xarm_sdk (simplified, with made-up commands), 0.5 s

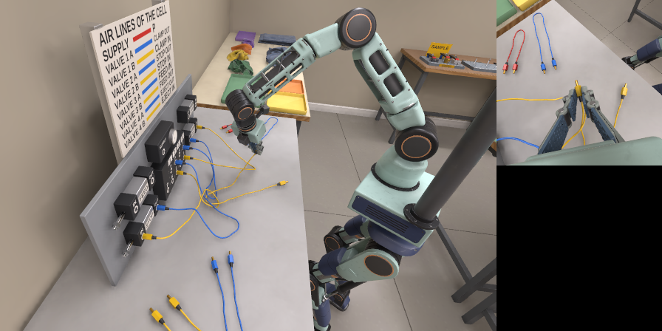R 476 162 110, 9 -53 -85, -99 -17 1, 13. Base. Camera 3 850 692, 46 -63 -62, -76 -64 8
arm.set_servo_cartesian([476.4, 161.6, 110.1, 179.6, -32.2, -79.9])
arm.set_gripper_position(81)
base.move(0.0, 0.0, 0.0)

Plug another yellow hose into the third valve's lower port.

arm.set_servo_cartesian([493.6, 206.1, 137.2, 179.6, -31.8, -43.4])
arm.set_gripper_position(40)
base.move(0.1, 0.0, 0.0)
